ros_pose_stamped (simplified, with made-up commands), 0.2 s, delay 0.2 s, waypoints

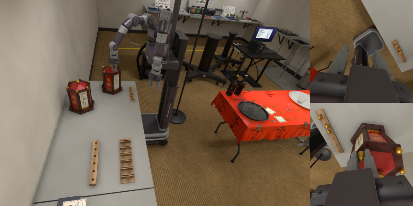R 446 58 275, 0 0 -100, 100 -9 0, 17. L 147 425 341, 0 0 -100, 70 -71 0, 56. Base. Camera 435 1521 1105, -22 -74 -63, -98 18 13
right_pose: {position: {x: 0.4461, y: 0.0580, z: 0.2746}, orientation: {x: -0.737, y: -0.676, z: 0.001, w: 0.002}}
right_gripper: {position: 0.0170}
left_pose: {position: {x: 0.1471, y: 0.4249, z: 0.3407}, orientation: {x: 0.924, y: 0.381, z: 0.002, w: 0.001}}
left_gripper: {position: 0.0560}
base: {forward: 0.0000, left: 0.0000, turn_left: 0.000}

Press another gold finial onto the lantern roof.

right_pose: {position: {x: 0.4607, y: 0.0580, z: 0.2711}, orientation: {x: -0.738, y: -0.675, z: -0.002, w: 0.000}}
right_gripper: {position: 0.0000}
left_pose: {position: {x: 0.1461, y: 0.4253, z: 0.3404}, orientation: {x: 0.925, y: 0.381, z: 0.002, w: 0.001}}
base: {forward: -0.0007, left: -0.0005, turn_left: 0.000}
